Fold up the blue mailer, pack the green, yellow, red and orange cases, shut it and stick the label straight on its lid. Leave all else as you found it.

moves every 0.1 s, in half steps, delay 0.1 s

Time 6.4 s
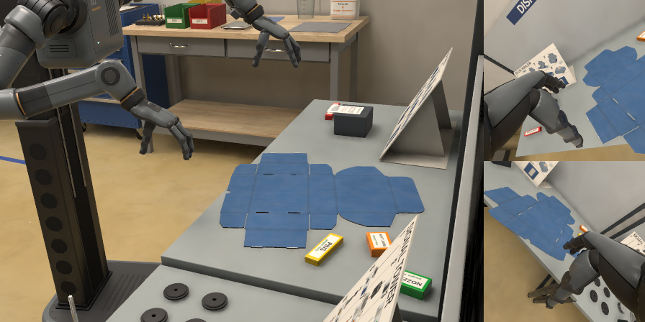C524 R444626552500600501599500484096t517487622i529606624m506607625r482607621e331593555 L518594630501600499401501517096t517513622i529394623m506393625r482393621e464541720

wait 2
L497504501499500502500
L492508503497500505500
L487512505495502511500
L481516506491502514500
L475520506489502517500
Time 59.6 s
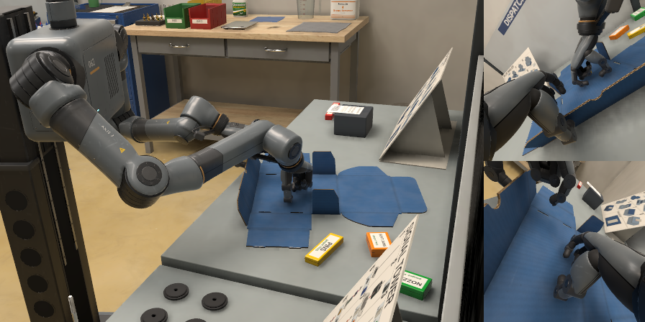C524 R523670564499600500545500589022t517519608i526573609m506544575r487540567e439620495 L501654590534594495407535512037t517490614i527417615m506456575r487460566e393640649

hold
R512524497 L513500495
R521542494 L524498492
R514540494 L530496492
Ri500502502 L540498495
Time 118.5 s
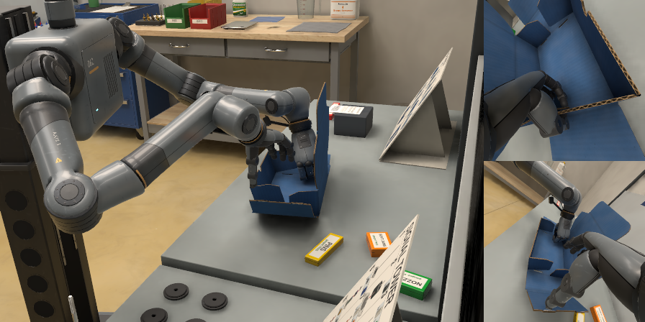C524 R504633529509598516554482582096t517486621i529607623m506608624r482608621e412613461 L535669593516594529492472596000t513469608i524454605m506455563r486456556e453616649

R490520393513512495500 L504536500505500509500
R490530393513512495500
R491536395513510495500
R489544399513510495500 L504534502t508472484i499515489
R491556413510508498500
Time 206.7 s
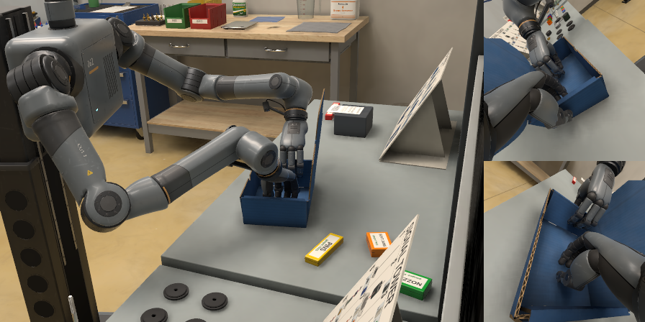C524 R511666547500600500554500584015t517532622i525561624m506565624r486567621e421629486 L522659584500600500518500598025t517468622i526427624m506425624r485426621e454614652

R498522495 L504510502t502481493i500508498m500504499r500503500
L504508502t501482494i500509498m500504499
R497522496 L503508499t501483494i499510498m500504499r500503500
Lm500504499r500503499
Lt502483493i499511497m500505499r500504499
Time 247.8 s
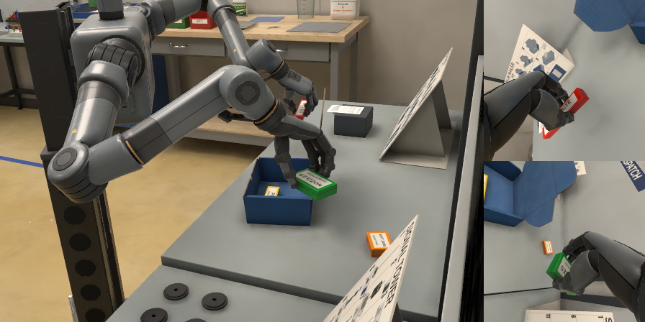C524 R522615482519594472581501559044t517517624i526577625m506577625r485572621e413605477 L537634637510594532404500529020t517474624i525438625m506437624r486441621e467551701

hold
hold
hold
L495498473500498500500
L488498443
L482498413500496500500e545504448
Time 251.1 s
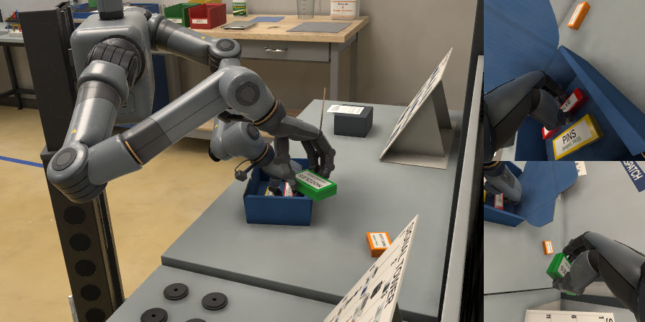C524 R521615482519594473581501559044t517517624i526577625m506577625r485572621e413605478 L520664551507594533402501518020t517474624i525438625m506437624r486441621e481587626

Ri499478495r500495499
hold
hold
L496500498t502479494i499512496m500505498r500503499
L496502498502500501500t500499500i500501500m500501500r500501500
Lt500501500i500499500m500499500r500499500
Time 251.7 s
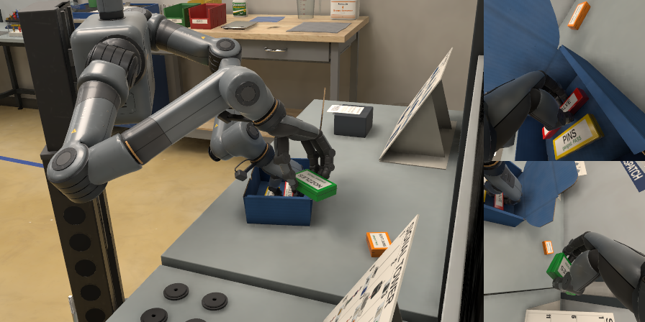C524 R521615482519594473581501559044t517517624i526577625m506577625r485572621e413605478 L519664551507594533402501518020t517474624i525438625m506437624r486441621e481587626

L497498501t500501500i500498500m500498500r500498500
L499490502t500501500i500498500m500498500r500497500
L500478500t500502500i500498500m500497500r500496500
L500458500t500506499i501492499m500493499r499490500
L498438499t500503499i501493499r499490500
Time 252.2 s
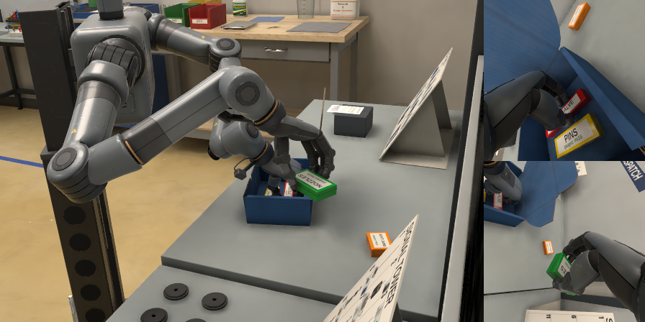C524 R521615482519594473581501559044t517517624i526577625m506577625r485572621e413605478 L519662551507594533402500518026t517477624i525434625m506434625r486439621e481587626

L500422500t500501500m500496500e514460513
L500412500t500498500i500499500e515430505
L490408502e513430511
L481414502e509450509
L488448503
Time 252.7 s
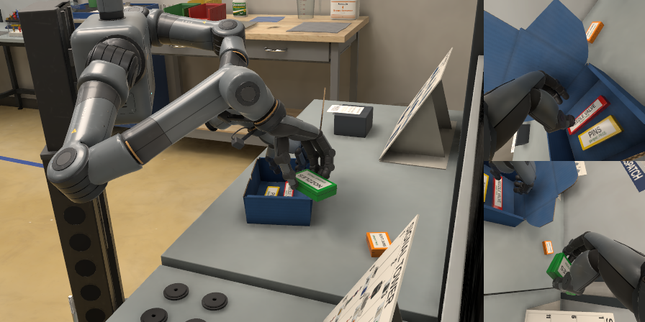C524 R521615482519594473581501559044t517517624i526577625m506577625r485572621e413605478 L518641551507594533402501518034t517479623i526428625m506428624r485429621e485573629

R499498502 L497482501
hold
L500502500
hold
hold
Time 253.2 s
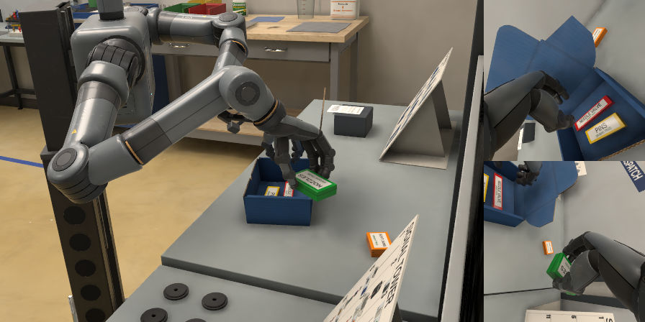C524 R521615482519594473581501559044t517517624i526577625m506577625r485572621e413605477 L517634551506594533402500518034t517478623i526428625m506428624r485429621e485570630

hold
hold
hold
L498500499e499516502
Le497542505
Le495558506
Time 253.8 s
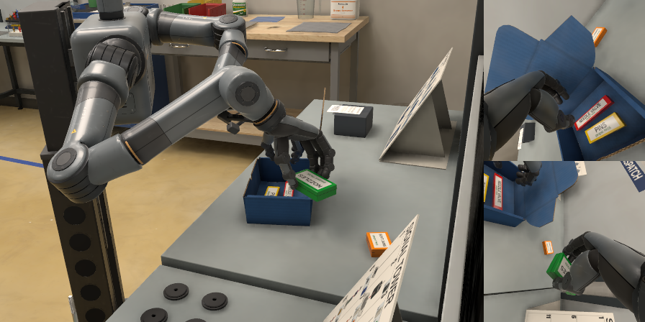C524 R521615482519594473581501559044t517517624i526577625m506577625r485572621e413605478 L517634551506594533402500518034t517478623i526428625m506428624r485429621e485571630

Le491564509
Le487566505
L499500502e485560504
L502500523498502499500e496538527
L506498552497504501500e507522559
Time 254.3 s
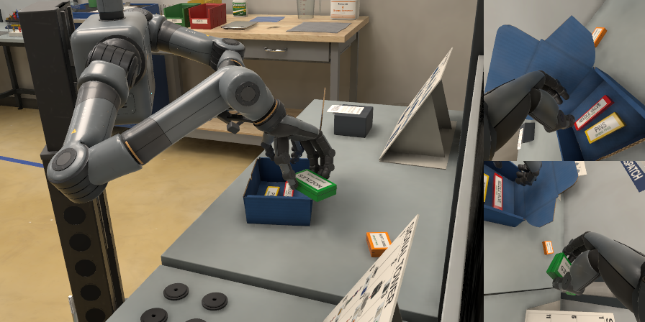C524 R521616482519594473581501559044t517517624i526577625m506577625r485572621e413605478 L517634553507594533402500519034t517478623i526428625m506428624r485429621e483590633

L514496582495506502500e512514590
L518494604492506503500e509510615
L519492616492506503500e499506626
L518490618492508503500e486504631
L518490615494508504500e475500626
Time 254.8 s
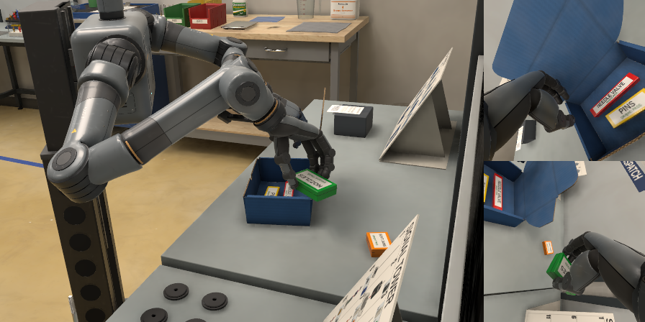C524 R521615482519594473581501559044t517517624i526577625m506577625r485572621e413605478 L521633577507596526403500524034t517478623i526428625m506428624r485429621e484592657

L518492615494508504500e463494622
L515492616491508505500e451490619
L510490616491508505500e440486615
L500488615494508504500e430480608
L487486614494506504500e419472603
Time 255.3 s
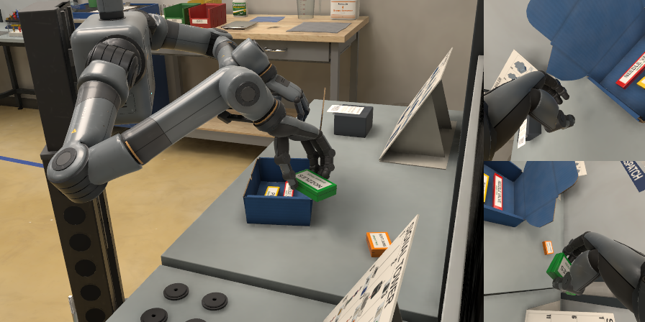C524 R521615482519594473581501559044t517517624i526577625m506577625r485572621e413605478 L525630608506598518405499533034t517478623i526428625m506428624r485429621e472590692

L471484610492506503500e406464599
L460482605492508503500e394454591
L465486581495506502500e415454561
L479492548e449468531
L488496530498502504500
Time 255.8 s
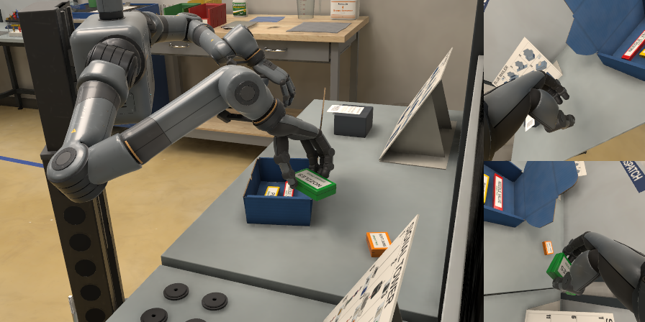C524 R521615482519594472581501559044t517517624i526577625m506577625r485572621e413605478 L517626634505599512408500538034t517478623i526428625m506428624r485429621e447580716

L490494526
L489496528499502502500
L487494527497502501500
L486494524497502501500e464522509
L488494525497502501500e457590501
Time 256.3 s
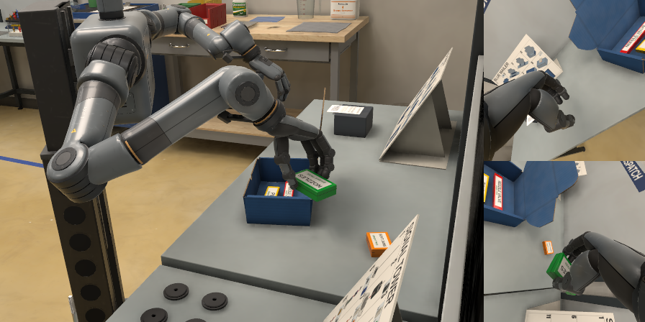C524 R521615482519594473581501559044t517517624i526577625m506577625r485572621e413605478 L514625641504599510409499540034t517478623i526428625m506428624r485429621e438574721

L486494533497504501500e447640485
L483492545e442660463
L483492549499502502500e449658440
L481492549497502501500e461642419
L479492552496502503500e470628401
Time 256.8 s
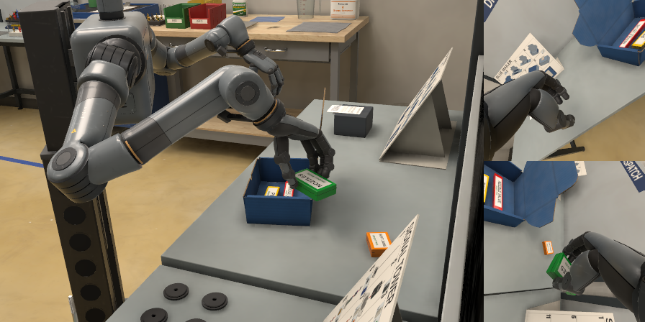C524 R521615482519594473581501559044t517517624i526577625m506577625r485572621e413605477 L509622652504600506410501543034t517478623i526428625m506428624r485429621e424608714

L472488571496504503500e477608396
L464488587496506505500e469556440
L462488588496506505500
Ri499478495r499494499 L463486582496506503500
L469488565496506503500e471488515
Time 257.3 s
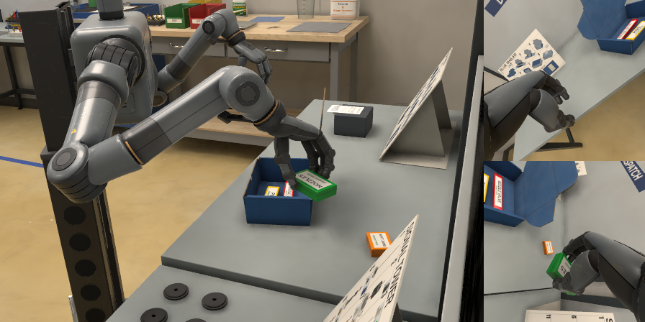C524 R521615482519594473581501559044t517517624i526577625m506577625r485572621e413605478 L501619672502600501412501547034t517478623i526428625m506428624r485429621e414629696

L478490545496504503500e473480524
L490494524e484484519
hold
hold
L500500500
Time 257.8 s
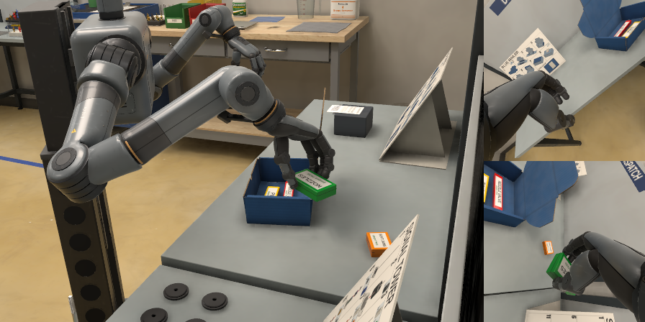C524 R521615482519594473581501559044t517517624i526577625m506577625r485572622e413605478 L497618681501600499413501550034t517478623i526428625m506428624r485429621e408626700

B500500499
B500500490
B500500475
R499500497 L501500498 B500500456
R497500496 B500500443
R495500496 L500498496 B500500436
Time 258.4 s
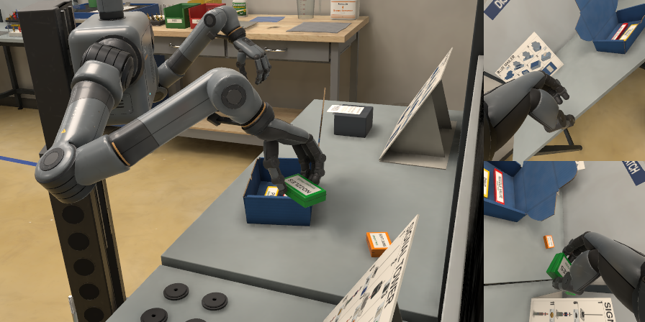C524 R514615474517594471584501553044t517517624i526577625m506577625r485572622e405605477 L502618674501600499417501555034t517478623i526428625m506428624r485429621e415626699

B500500435
B500500440
B500500449
B500500464
R504498502 B500500482
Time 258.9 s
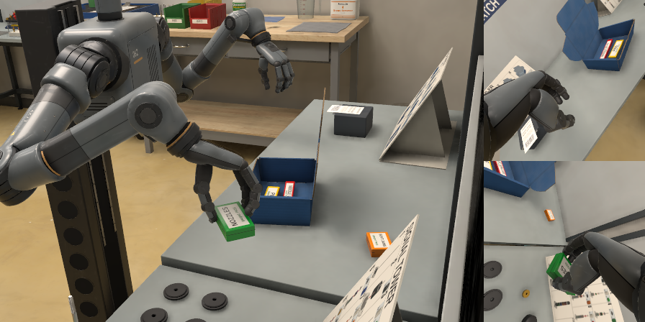C524 R482616451510594468594501533044t517517624i526577625m506577625r485572622e378605479 L517617648500600499431501573034t517478623i526428625m506428624r485429621e439626693

L500500504
R503498504
hold
Ri499478495m500487497r499494498
R500498500i499478495r499494498 L498500499
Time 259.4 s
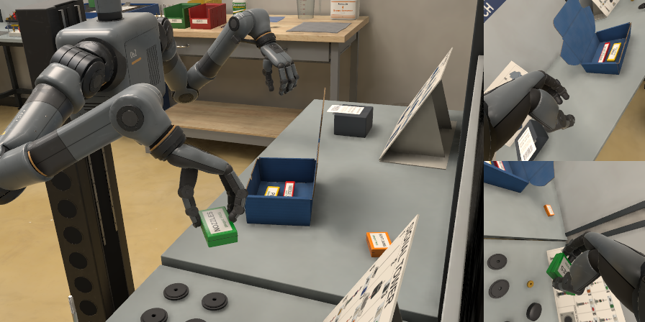C524 R478615449509594468595501530044t517517624i526577625m506577625r485572622e374605479 L519618645500600499434501575034t517478623i526428625m506428624r485429621e442626691

Ri499478495r499494498
Ri499478495r499495499
hold
hold
R500500504
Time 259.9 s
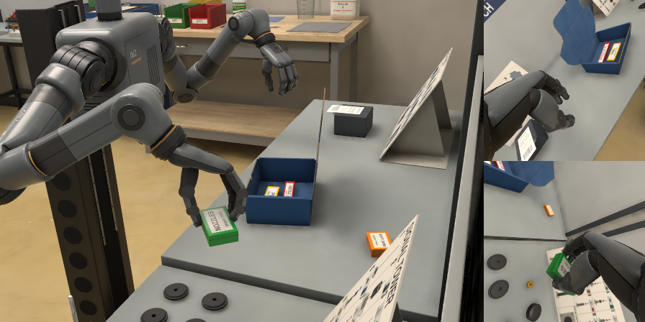C524 R479615449509594468595501530044t518517624i526577625m506577625r485572621e375605479 L519618645500600499434501575034t517478623i526428625m506428624r485429621e441626691

R507504523500492500500
R514508549500484500500
R520512574500476500500i499478495r499495499
R524516594500470500500i499478495r499495499
R526516602500468500500i499478495r499495499
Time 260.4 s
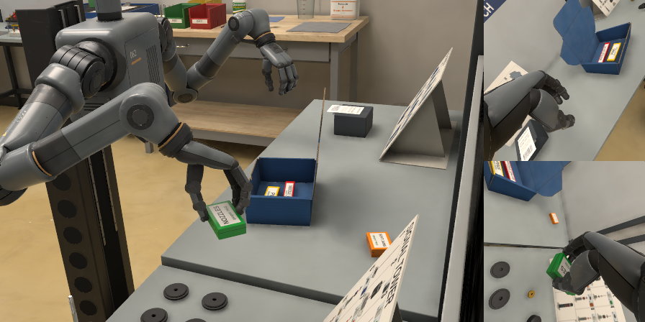C524 R481617459512594469592501540044t518517624i526577625m506577625r485572621e375606480 L519618644500600499434501575034t517478623i526428625m506428624r485429621e441626691

R527516600500468500500i499478495r499495499
R527518600501468498500i499478495r499495499
R527518600501468498500i499478495r499495499
R527516600500468500500i499478495r499495499
R527516600500466500500i499478495r499495499
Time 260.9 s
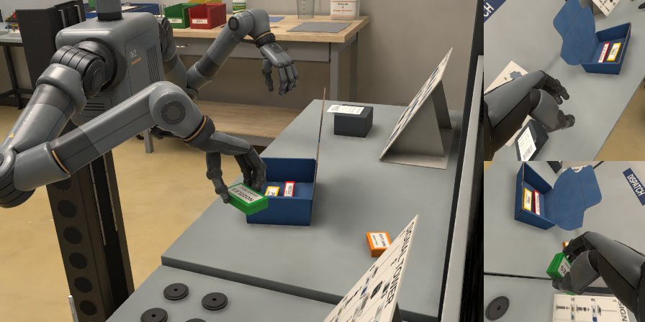C524 R489622486521594474575501566044t518517624i526577625m506577625r485572621e379606478 L519618644500600499434501575034t517478623i526428625m506428624r485429621e441626691

R527518600503466499500i499478495r499495499
R527518600503468499500i499478495r499495499
R529518601501468498500i499478495r499495499
R529518601501468498500i499478495r499495499
R528518603500468500500i499478495r499495499
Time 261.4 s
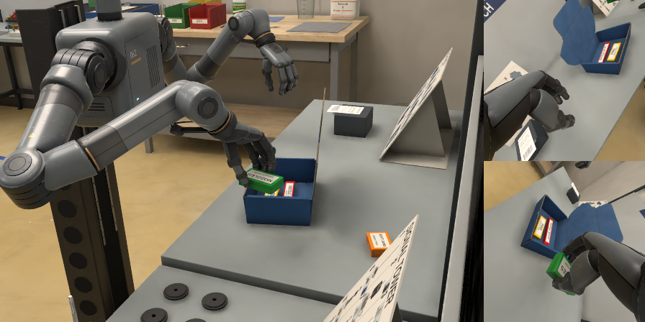C524 R497628514528594482551501586044t518517624i526577625m506577625r485572621e392605474 L519618644500600499434501575034t517478623i526428625m506428624r485429621e441626691

R528518603502468501500i499478495r499495499e581522508
R528520598503468499500i499478495r499495499e580530519
R527528595501468498500i499478495r499495499
R522550579501476498500i499478495r499495499
R516574559503488499500i499478495r499495499
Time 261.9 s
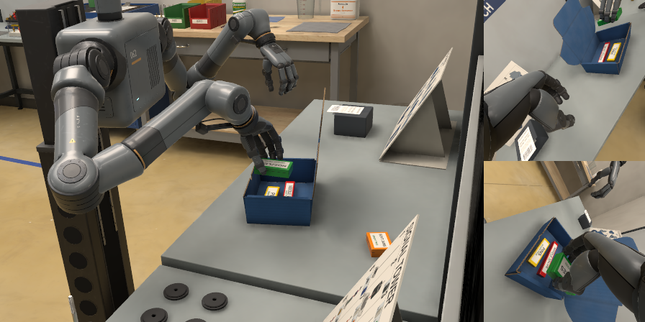C524 R505634542532594491523502597044t518517624i526577625m506577625r485572621e414611476 L519618645500600499434501575034t517478623i526428625m506428624r485429621e441626691

R508586533i499478495r499495499
R504584511501498498500i499478495r499495499
R500568500t503539486i499478495r499495499
R500548500i499478495r499495499
R500530500i499478495r499495499
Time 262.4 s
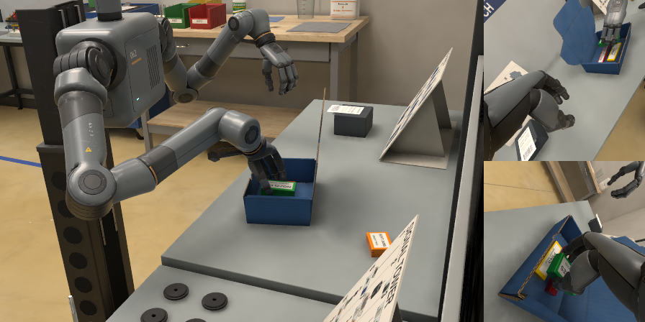C524 R507655550533594493517501598043t517517624i526577625m506577625r485572621e416618482 L519618645500600499434501575034t517478623i526428625m506428624r485429621e441626691

R500518500t504539487i499478495m500487496r499495499
Ri499478495r499494499
R500502500i499478495r499494499
Ri499479495r499494499
Ri499479495r499494498
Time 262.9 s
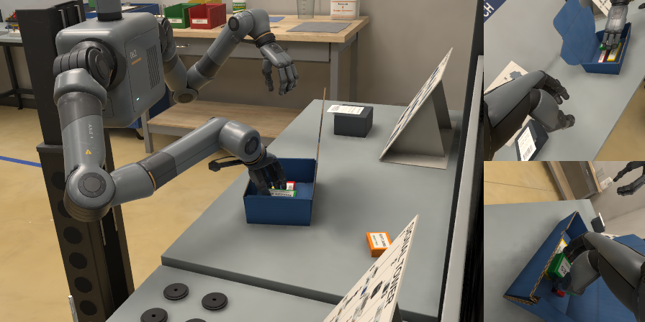C524 R508660550533594494517500598044t517517623i526577625m506577625r485572621e415619483 L519618645500600499434501575034t517478623i526428625m506428624r485429621e441626691

Ri499478495r499494498
Ri499478495r499494499
R498500499t503530492i500484497m500490498r499496499
R496500500t501511498i500494499m500497499r500499500
R495500502t500499500i500501500m500501500r500501500
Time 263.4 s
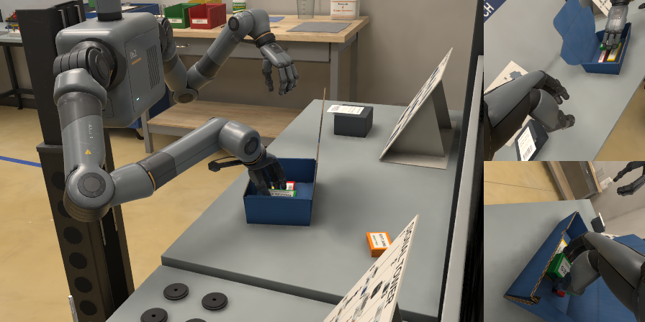C524 R507660550533594494517500598044t517517623i526577625m506577625r485572621e414619483 L519618645500600499434501575034t517478623i526428625m506428624r485429621e441626691

Rt500499500i500501500m500501500r500502500
R499498502t500499500i500502500m500502500r500503500
R499490502t500499500i500502500m500502500r500503500
R500478500t500494500i500505500m500505500r499507500
R500456500t500493500i501506500m500505500r499508500
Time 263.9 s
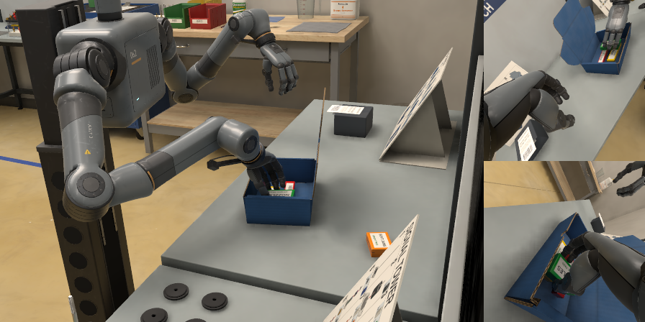C524 R507658551533594494517501598050t517514623i527580625m506580625r485575621e414619483 L519618645500600499434501575034t517478623i526428625m506428624r485429621e441626691

R500438500t500496500i500503500m500502500
R500432500t499500500i500499500e517486493
R500432500t500502500e518488495
R500432500
R500438500
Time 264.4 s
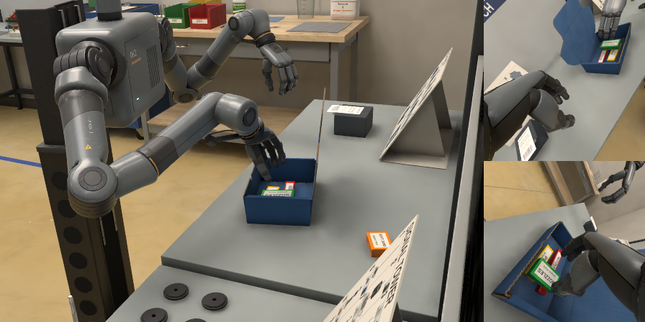C524 R507641551533594494517501598057t517510623i527583625m506583625r484583621e418616480 L519618645500600499434501575034t517478623i526428625m506428624r485429621e441626691

R500464500
R500488500
hold
hold
R501484480503510504500t500497500i500503500m500503500r500503500
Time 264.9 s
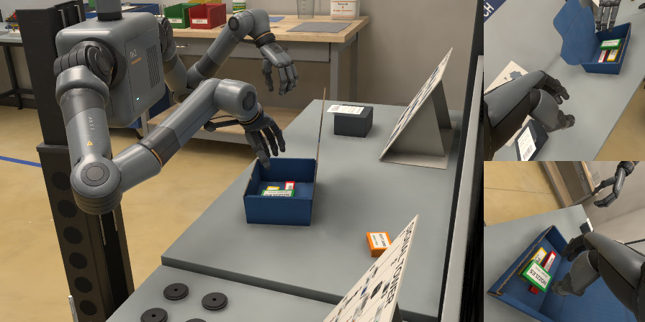C524 R507635551533594494517501598056t517510623i527583625m506583625r484583621e420613479 L519618645500600499434501575034t517478623i526428625m506428624r485429621e441626691

R500468458505522504500t500494500i501507500m500507500r499507500
R500452436506532505500t500494500
R501440420508538506500
R501438416510542507500
R501438416507544508500
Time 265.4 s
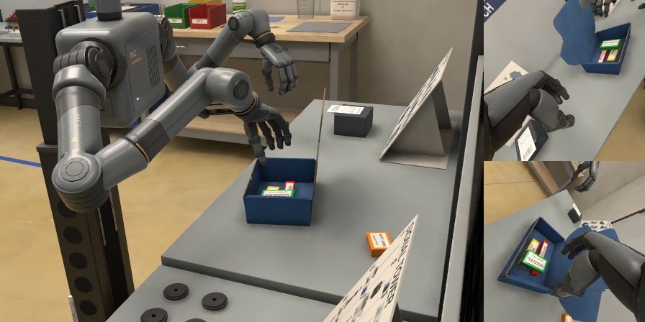C524 R507623535527596492543496590069t517504623i527590625m506590625r484589621e415609475 L519618645500600499434501575034t517478623i526428625m506428624r485429621e441626691

R502436414507544508500
R503438415507542508500e486484489
R511442414508542506500
R523456416508542506500
R551492436507544508500
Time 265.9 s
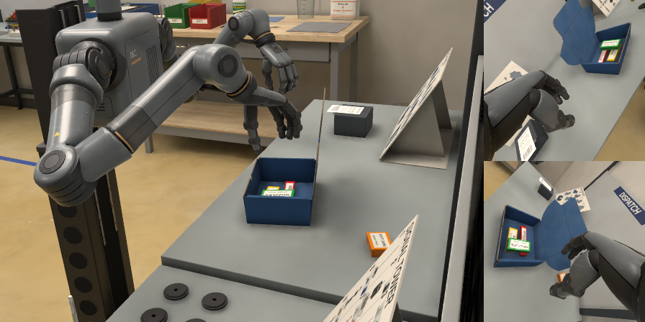C524 R508607512517598491576493565069t517504623i527590625m506590625r484590621e409604472 L519618645500600499434501575034t517478623i526428625m506428624r485429621e441626691

R578528462507544508500
R591552482508542506500
R593562492508542506500
R591564495508542506500
R590564497506542505500
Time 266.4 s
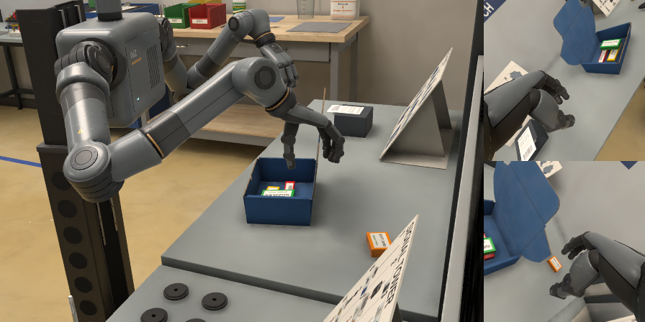C524 R529617503505600495596497529069t517504623i527590625m506590625r484590621e422603473 L519618645500600499434501575034t517478623i526428625m506428624r485429621e441626691

R589564496506542505500
R589564496507540503500
R589566496504530502500
R586566497502516501500
R577564497500506500500
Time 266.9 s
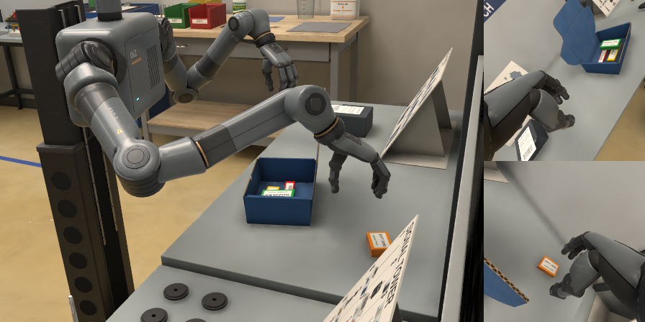C524 R553634501498600501600502495069t517504623i527590625m506590625r484590621e441607484 L519618645500600499434501575034t517478623i526428625m506428624r485429621e441626692

R563562499
R542554500497500496500
R523542502
R509524504
hold
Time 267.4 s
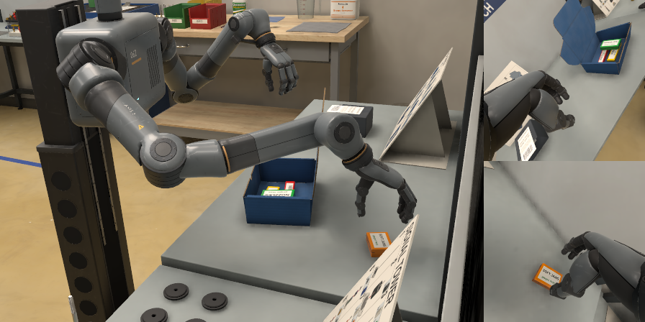C524 R565648501499600501600501493069t517504623i527590625m506590625r484590621e452608494 L519618645500600499434501575034t517478623i526428625m506428624r485429621e441626691

hold
hold
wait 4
R502500501
hold
hold
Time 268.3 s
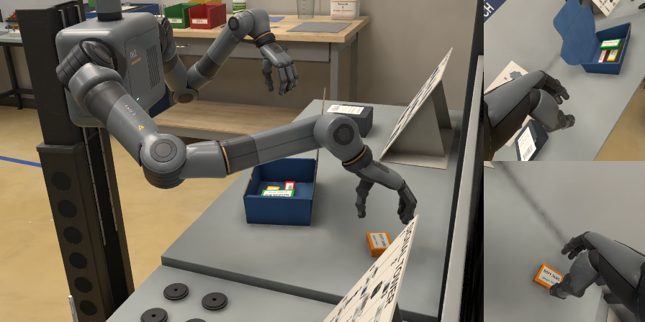C524 R566648501499600501600501493069t517504623i527590625m506590625r484590621e452608494 L519618645500600499434501575034t517478623i526428625m506428624r485429621e441626691

hold
R498528499
R498558499
R497570501
R498566499
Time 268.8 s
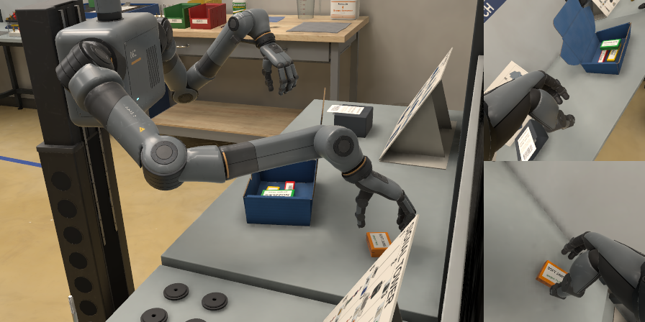C524 R565656501499600501600501493069t517504623i527590625m506590625r484590621e452610495 L519618645500600499434501575034t517478623i526428625m506428624r485429621e441626691

R498552499
R493556501
R496550505500500504500 L508504497
R508506497501500503500
hold
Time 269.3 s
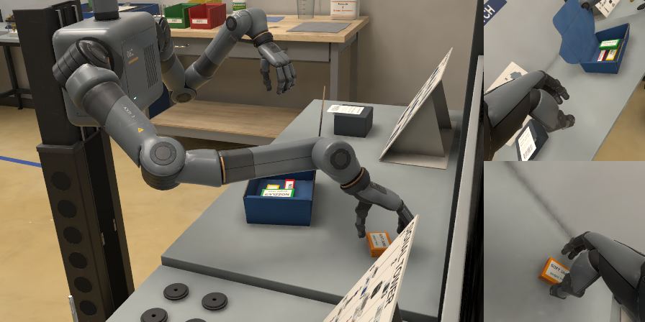C524 R566660500502600501600498493069t517504623i527590625m506590625r484590621e452612498 L518617645501600499434502575034t517478623i526428625m506428624r485429621e441626691

hold
hold
R496516500
R504498495500500500500
R505492494
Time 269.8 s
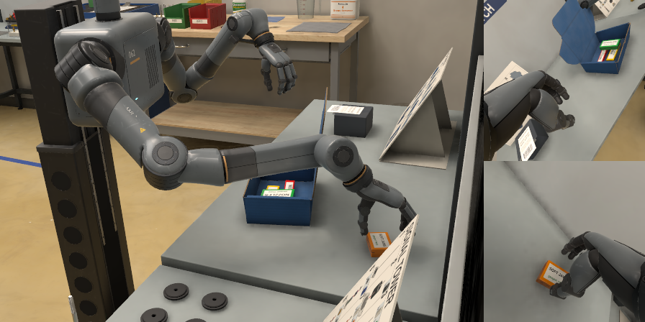C524 R568658500503600501600497493069t517504623i527590625m506590625r484590621e452611497 L518617645500600499434501575034t517478623i526428625m506428624r485429621e441626692

R503490493
R500492496
R498494495 L499498497
hold
hold
